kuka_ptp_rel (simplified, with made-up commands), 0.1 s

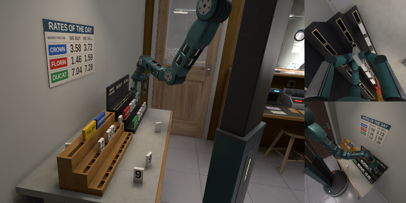R joints 9 24 82 -8 -64 -162, 587 -88 142, 7 5 -100, -91 42 -4, 11, tips 0 -12 150, 16 9 152, -10 6 150. Torso joints 844. Base. Camera -324 753 503, 64 -70 -31, -72 -69 7

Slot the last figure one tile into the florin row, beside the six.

PTP_REL {A1 -0.22, A2 -0.60, A3 0.15, A4 -0.72, A5 1.23, A6 0.64}
GRIP(0.0)
